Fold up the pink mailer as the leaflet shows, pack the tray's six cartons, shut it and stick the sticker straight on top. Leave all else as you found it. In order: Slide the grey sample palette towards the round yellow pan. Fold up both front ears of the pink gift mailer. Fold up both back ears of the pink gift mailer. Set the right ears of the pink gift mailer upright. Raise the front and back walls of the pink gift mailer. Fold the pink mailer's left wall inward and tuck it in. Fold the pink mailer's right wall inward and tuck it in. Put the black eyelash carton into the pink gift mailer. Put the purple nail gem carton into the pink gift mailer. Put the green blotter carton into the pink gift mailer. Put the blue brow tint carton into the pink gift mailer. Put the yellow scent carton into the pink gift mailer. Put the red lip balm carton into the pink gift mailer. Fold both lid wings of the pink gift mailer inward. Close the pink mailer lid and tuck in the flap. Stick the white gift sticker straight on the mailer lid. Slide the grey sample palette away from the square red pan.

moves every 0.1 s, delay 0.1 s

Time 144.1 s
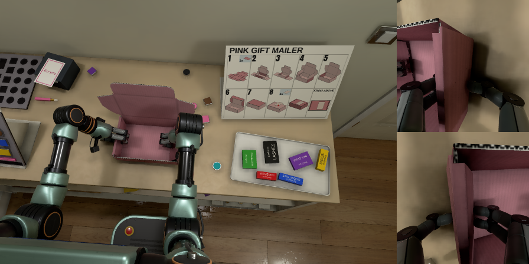C570 R480747330476597503403476509031t500475630i512523631m488524631e490694248 L428747334547588495412547509014t500515629i512485630m488484631e393693257

R502500500t500514493i500489495m500489495 Lt500500499
R501499500500500500500t500511495m500492497
R500498500t500510496i500493498m500493498
R500497500
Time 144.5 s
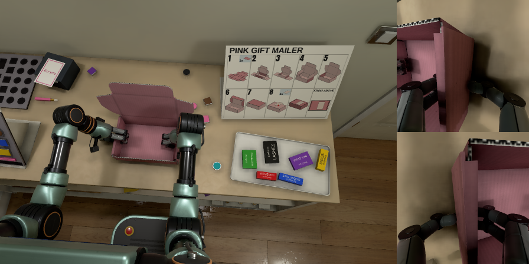C570 R481748330476597503403476510018t500482627i512517628m488517628e490694249 L427747334547588495412547509015t500516629i512486630m488484631e393693257

R500496500501500505500t500510496i500493498m500493499 Li500499500
R500496499501500511500t500511495i500492497m500492498 Lt500498500
R501496499501500514500t500512495i500491497m500492497
R501496499501500514500m500491497
